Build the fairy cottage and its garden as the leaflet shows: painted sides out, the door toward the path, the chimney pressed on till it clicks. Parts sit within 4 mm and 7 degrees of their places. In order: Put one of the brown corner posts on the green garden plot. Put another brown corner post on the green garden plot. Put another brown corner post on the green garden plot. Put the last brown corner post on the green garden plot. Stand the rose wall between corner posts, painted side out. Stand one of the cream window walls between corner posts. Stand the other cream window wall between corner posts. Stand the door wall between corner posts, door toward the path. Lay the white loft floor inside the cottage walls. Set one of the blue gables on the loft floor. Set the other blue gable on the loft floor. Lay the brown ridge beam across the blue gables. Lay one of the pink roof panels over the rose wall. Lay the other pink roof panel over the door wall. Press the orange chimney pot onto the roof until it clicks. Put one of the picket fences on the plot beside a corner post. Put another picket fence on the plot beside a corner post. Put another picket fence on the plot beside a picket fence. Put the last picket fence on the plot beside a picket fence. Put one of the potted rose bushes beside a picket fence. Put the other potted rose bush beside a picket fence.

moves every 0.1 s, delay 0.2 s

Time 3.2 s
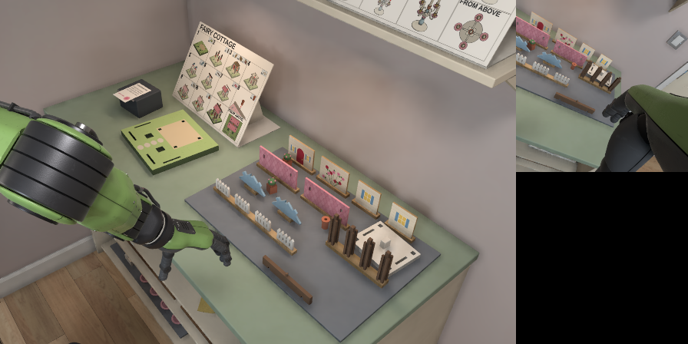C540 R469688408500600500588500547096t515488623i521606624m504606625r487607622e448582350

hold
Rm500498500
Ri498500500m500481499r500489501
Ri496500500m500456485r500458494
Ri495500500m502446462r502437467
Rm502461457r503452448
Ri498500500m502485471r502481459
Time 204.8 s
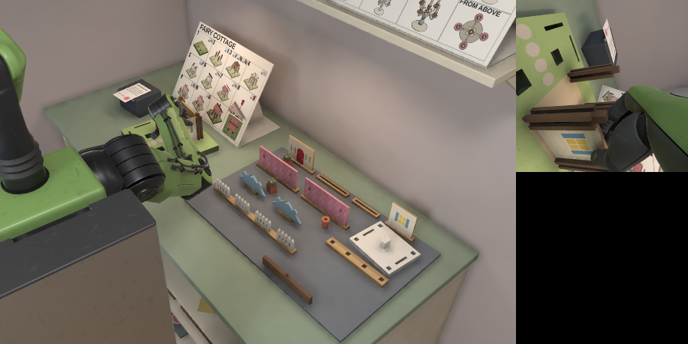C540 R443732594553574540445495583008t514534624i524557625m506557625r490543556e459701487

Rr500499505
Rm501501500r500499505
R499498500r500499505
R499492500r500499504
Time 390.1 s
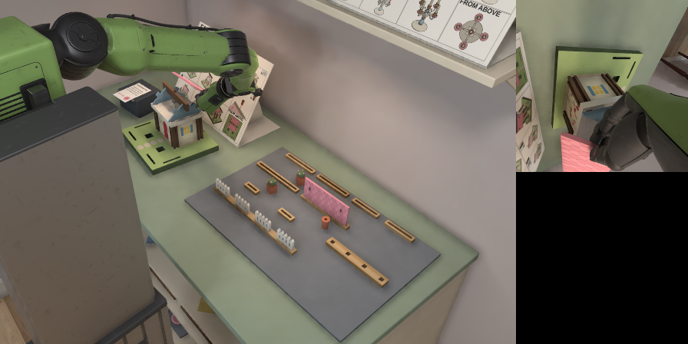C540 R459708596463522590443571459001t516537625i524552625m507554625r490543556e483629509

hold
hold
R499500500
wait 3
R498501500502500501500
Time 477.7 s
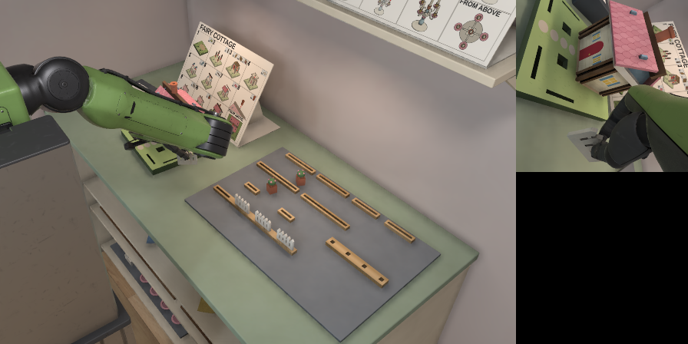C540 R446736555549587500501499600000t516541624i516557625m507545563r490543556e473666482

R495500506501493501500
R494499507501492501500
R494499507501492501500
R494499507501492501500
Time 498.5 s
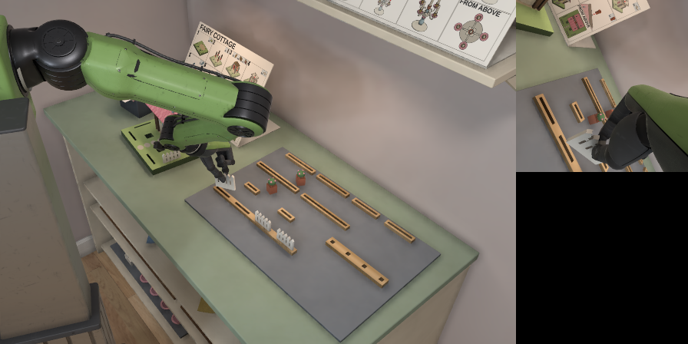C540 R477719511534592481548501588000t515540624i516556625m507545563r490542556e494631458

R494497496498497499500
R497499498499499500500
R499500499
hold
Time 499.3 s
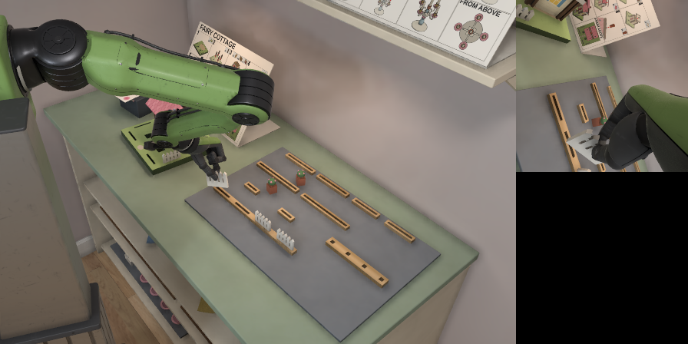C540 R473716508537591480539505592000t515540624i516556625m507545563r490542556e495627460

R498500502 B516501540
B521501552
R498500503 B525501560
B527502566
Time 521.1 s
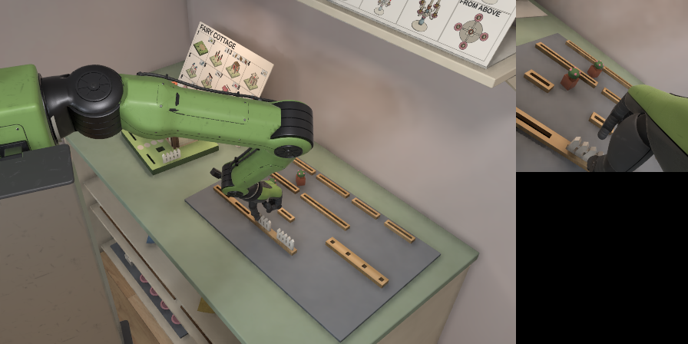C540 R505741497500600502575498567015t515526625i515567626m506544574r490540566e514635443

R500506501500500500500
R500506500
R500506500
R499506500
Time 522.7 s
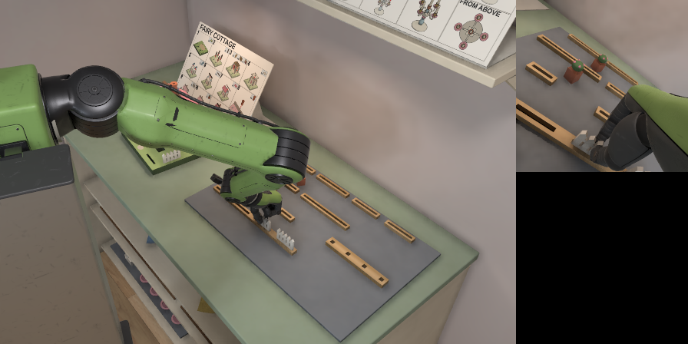C540 R505745497500600502575499566000t515537625i516556626m506544574r490540566e512644436

Rt501509496i502489495m500500497r500500497
Rt501514494i502487494
Rm500500497r500500497
Ri502488495m500500497r500500497
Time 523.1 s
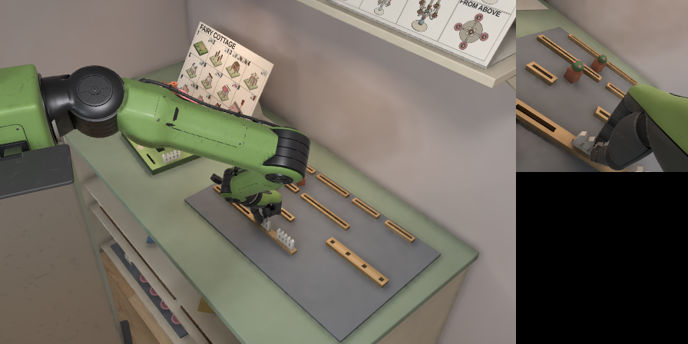C540 R505745497500600502575498566000t515537625i517554626m506544572r490540564e512644436

Rm500500497r500500497
hold
R500500499500500500500t501512496m500500497r500501497
hold
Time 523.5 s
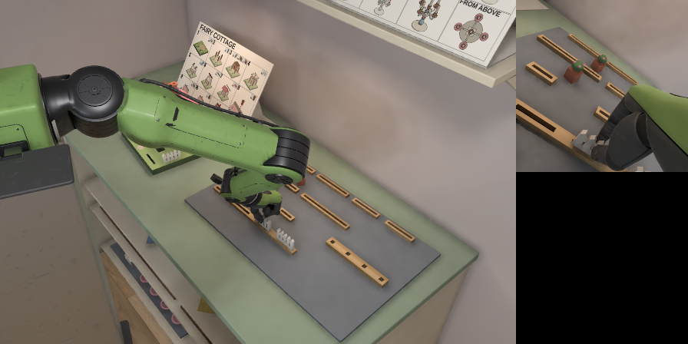C540 R505745497500600502575498566000t515539624i516555626m506544569r490540561e512644436

Rm500500497r500501497
hold
Rm500500497r500501498
R499499500
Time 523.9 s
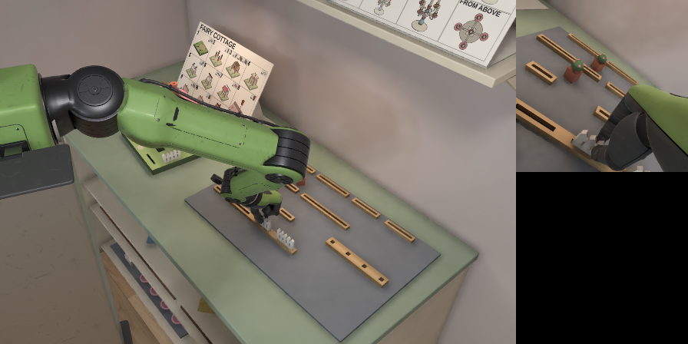C540 R505746497500600502575499566000t515539624i516555626m506544566r490542557e512644436

R499498500
R500496499
R500495499
R499495500500500499500
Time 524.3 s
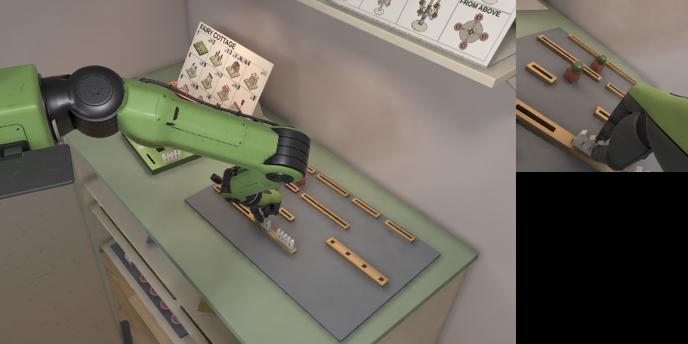C540 R505745497500600502575498566000t515539624i516555626m506544563r490542556e512643436

R499495500
R500494500
R500492499
R500491499
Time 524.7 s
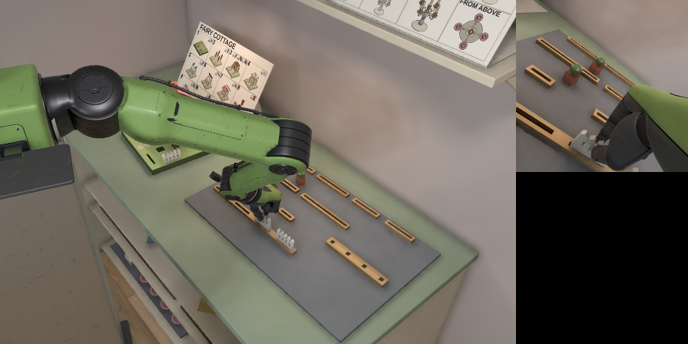C540 R505743497501600502575498566000t515539624i516555626m506544563r490542556e513640438

R499491500
R499491500500500499500
R498489499500501497500
R497488499501502495500
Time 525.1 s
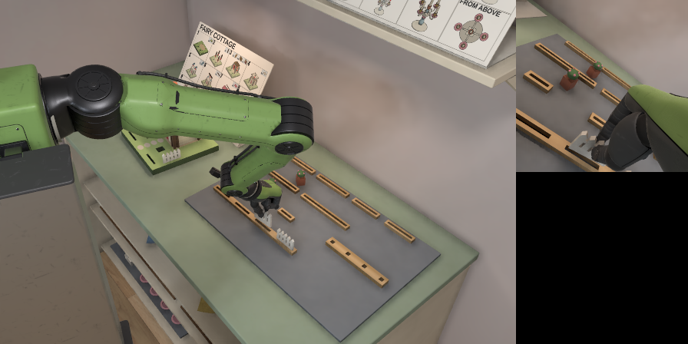C540 R504739497501600502575497566000t515539624i516555626m506544563r490542556e514633445

R497490499501501496500
R498493499500501497500
R500496499
hold
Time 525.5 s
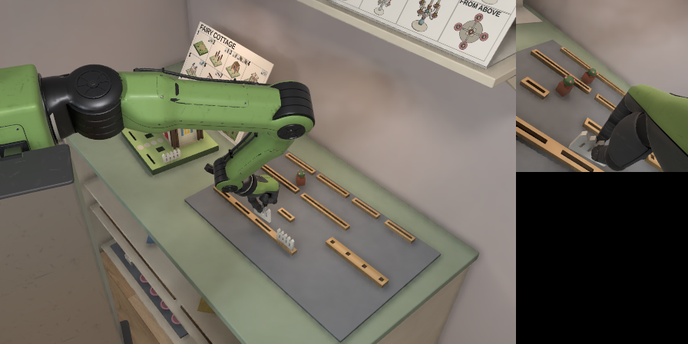C540 R504735497507600503575493565000t515539624i516555626m506544563r490542556e514629451

hold
hold
R499500500500500500500
hold
R501498503501502499500
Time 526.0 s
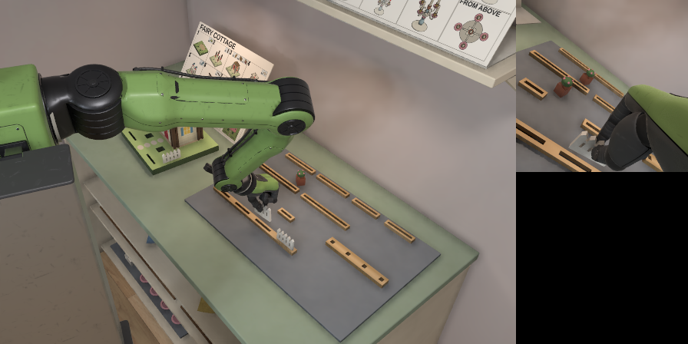C540 R504734497508600503576492565000t515539624i516555626m506544563r490542556e514628453

R503495507503503497500
R504492512505505496500
R504489516507508495500
R503487518508511494500t503512496m500501499r500501500
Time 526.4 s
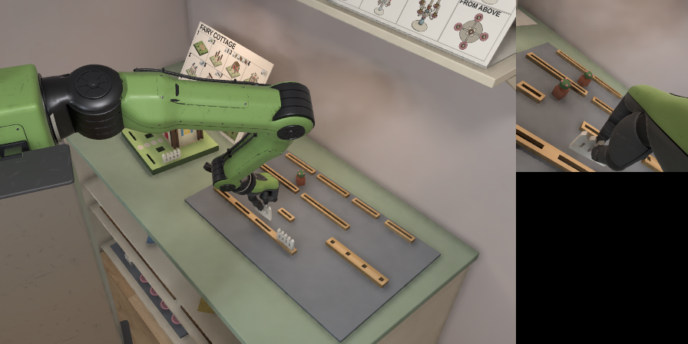C540 R504733498510599505577489563000t515539624i516555626m506544563r490542556e514629451

R501486518508513495500
R497488517506514496500
R492489516504515497500
R486491513503515499500
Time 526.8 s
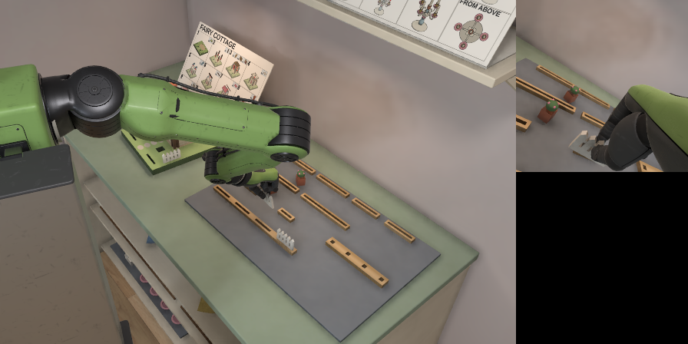C540 R506729505518597513584477549000t515539624i516555626m506545563r490543556e513639444

R482493512501515501500
R477495511499514503500
R473495510498512504500
R473496509498509505500
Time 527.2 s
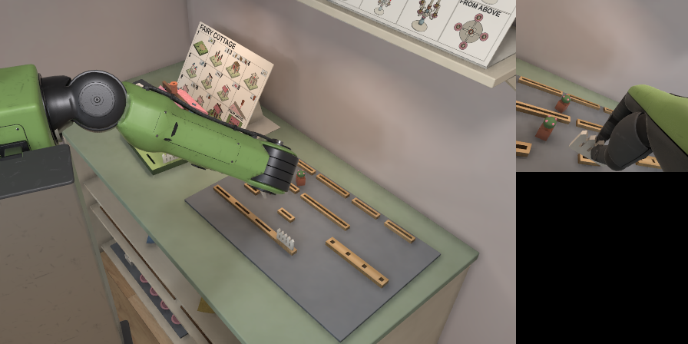C540 R501725511523597512592474528000t515539624i516555626m506545563r490543556e505657441

R475497507498507505500
R480497505498505504500
R486498504498503503500
R493499502
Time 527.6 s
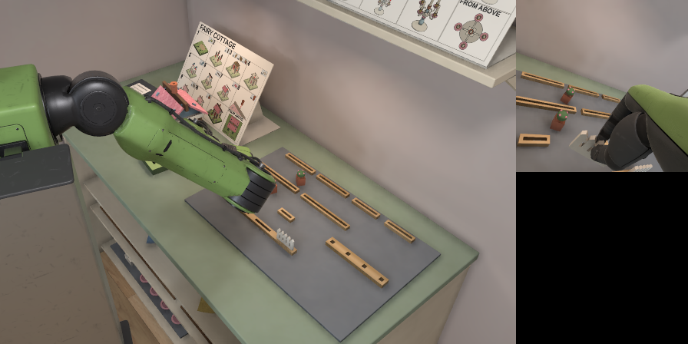C540 R489724515518598506597482515000t515539624i516555626m506545563r490543556e494671445

hold
R499500500
hold
hold
hold
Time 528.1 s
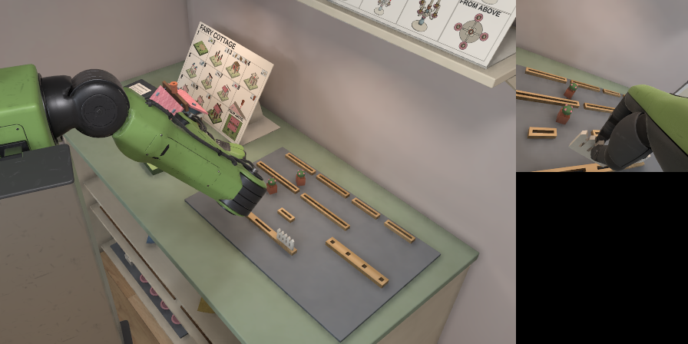C540 R485723516515599504598485513000t515539624i516555626m506545563r490543556e491674446

R500500501500500500500
hold
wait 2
B502500504
B508500515
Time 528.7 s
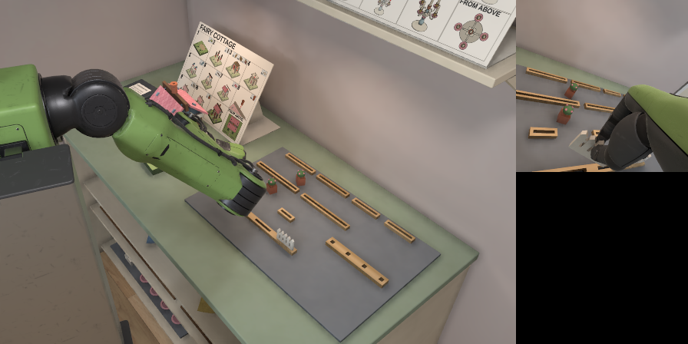C540 R485723516515599504598485513000t515539624i516555626m506545563r490543556e491675447

R499500501 B517500531
R497500503 B526501543
B533501552
R498500503 B537501558
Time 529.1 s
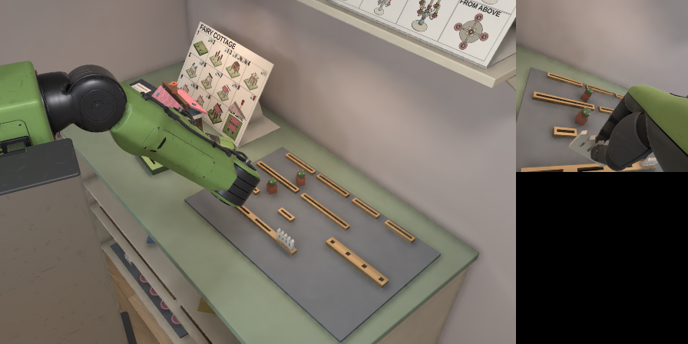C540 R475723526514599506597485520000t515539624i516555626m506545563r490543556e487675455

B539502564
B539502565
B535501559
B529501550
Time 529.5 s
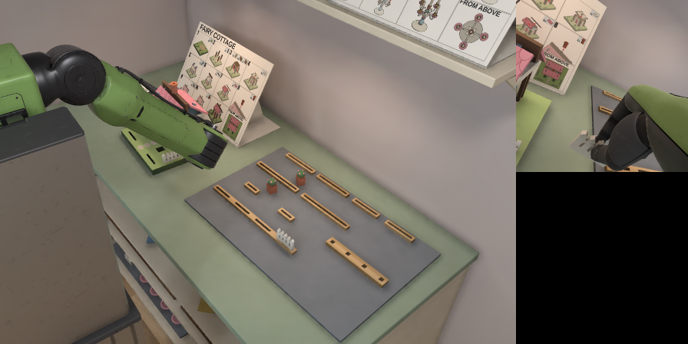C540 R442723554513599508591485539000t515539624i516555626m506545563r490543556e469675484

B522500539
B514500523
hold
R502500498
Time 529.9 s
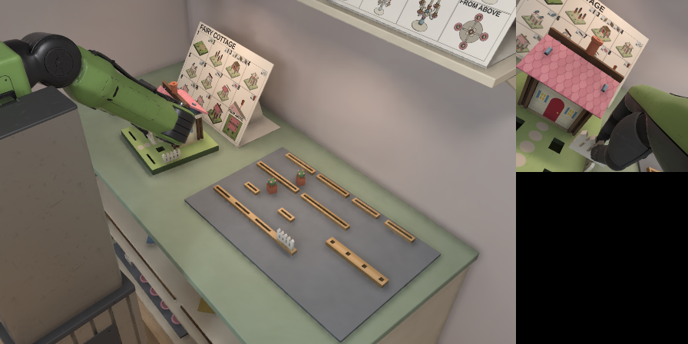C540 R415723569512599509585485551000t515539624i516555626m506545563r490543556e449675506

R502500498
hold
hold
hold
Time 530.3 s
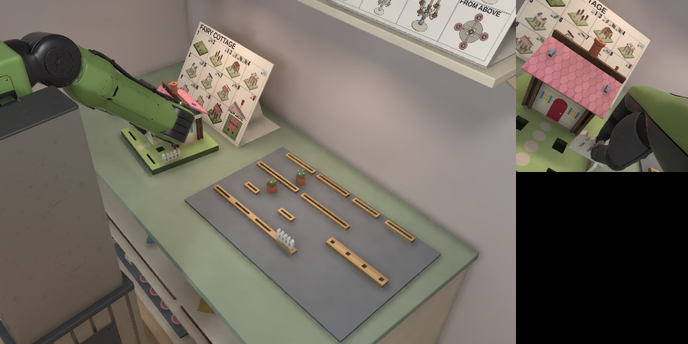C540 R415723569512599510585485551000t515539624i516555626m506545563r490543556e448675508

hold
hold
R500505500500500501500
R500512500499499501500
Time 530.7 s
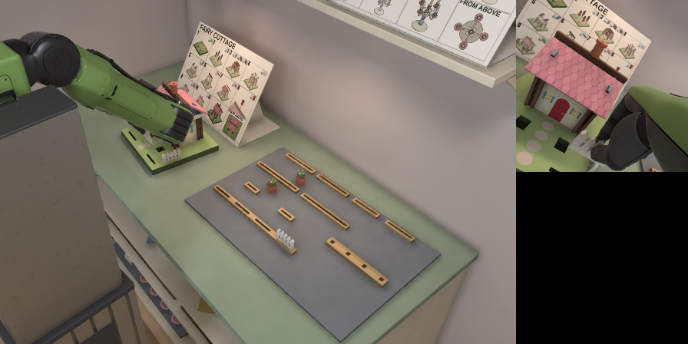C540 R414723569512599510585485551000t515539624i516555626m506545563r490543556e447675508

R500517500498499502500
R501519500498499502500
R501519500498499503500t501512496i502487495
R501519500
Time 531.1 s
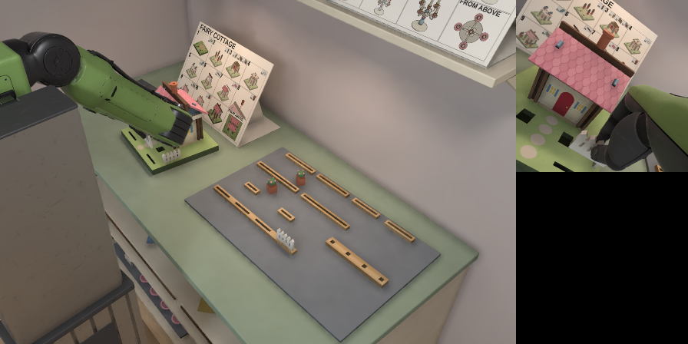C540 R414728569510599508584488552000t515539624i516555626m506545563r490543556e447676507

R501518500499500503500
R500517500499500502500
R501515500499500502500
R501512500
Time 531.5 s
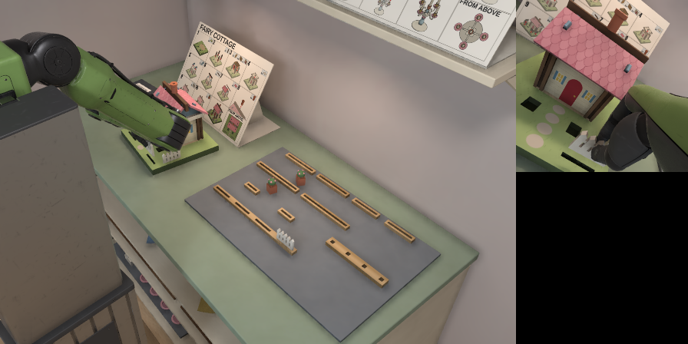C540 R415736569506600506584492553000t515539624i516554626m506545563r490543556e446678504

R500506500500500501500
hold
R499500500
hold
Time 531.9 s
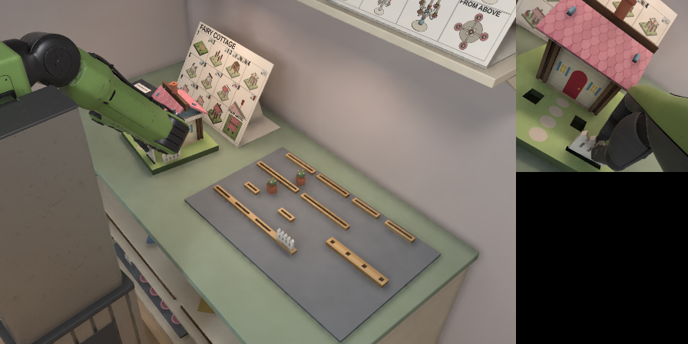C540 R415740569504600505584494553000t515539624i516554626m506545563r490543556e445679503

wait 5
R501499500
hold
R500500500
hold
hold
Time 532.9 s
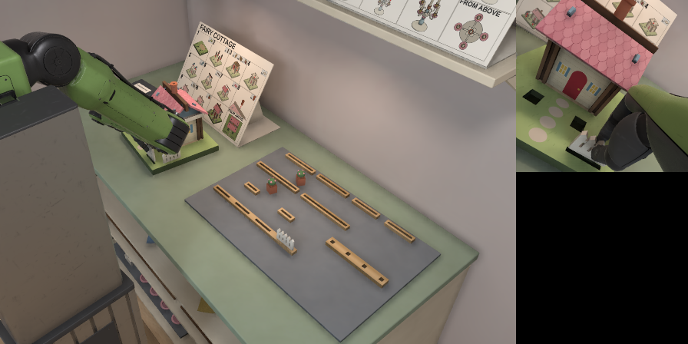C540 R415740569504600505584494553000t515539624i516554626m506545563r490543556e445679503

hold
R499500500499501499500
R499500500499502499500
hold
R500500500500502500500
hold
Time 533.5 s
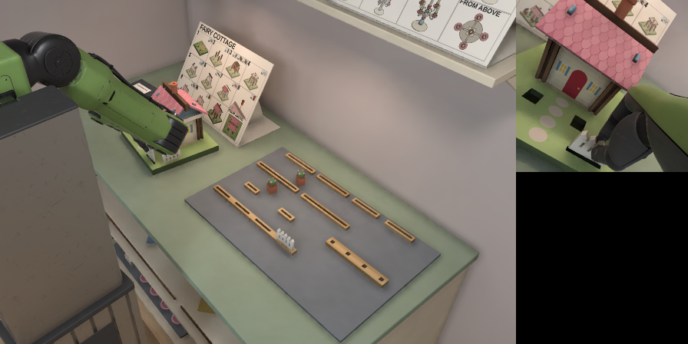C540 R415741569505600504585494552000t515539624i516554626m506545563r490543556e444680503

R500502500499501500500
R500504500
R500504500
R500504500
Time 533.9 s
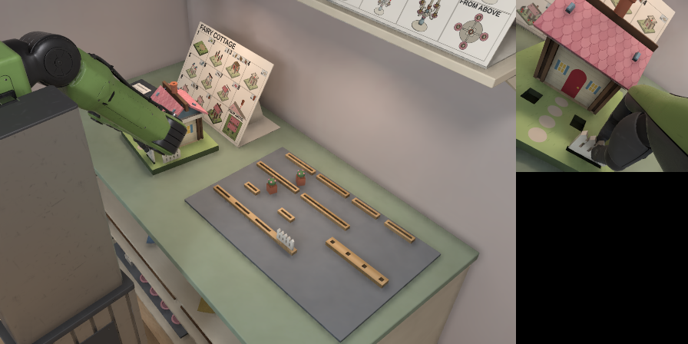C540 R415741569505600503586494550000t515539624i516554626m506545563r490543556e443680504

R500505500500500501500
R500505500
hold
hold
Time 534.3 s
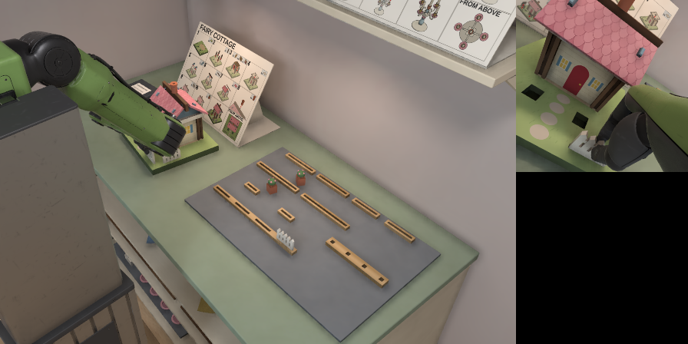C540 R415743570504600503586495550000t515539624i516554626m506545563r490543556e442681503

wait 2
R500502500
R500503500
R500504500500500501500
R500504500
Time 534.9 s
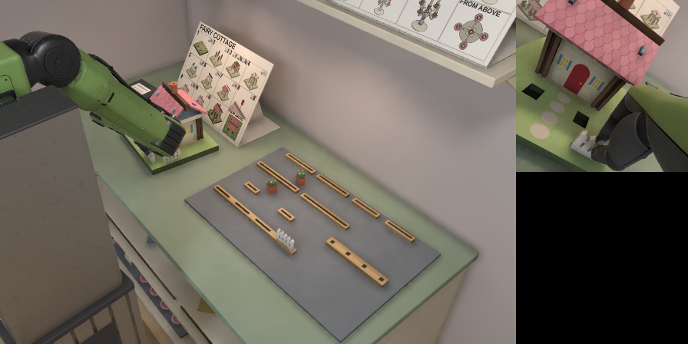C540 R415744570504600503586496550000t515539624i516554626m506545563r490543556e442681503

R500504499
R500503500
R500502500
hold
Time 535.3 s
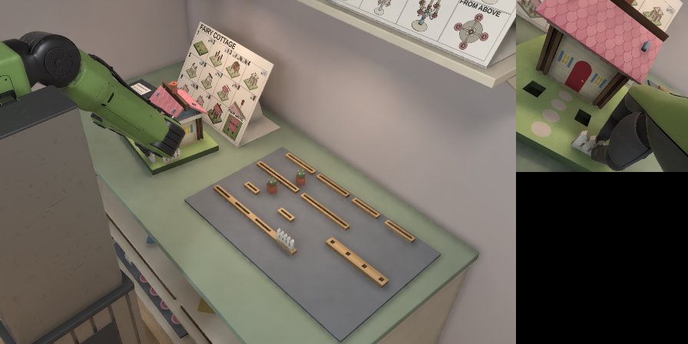C540 R415746570503600502586497550000t515539624i516554626m506545563r490543556e442681503

hold
Rt502509497i502490496
Rt501503499i501497499
Rt500499500i500501500
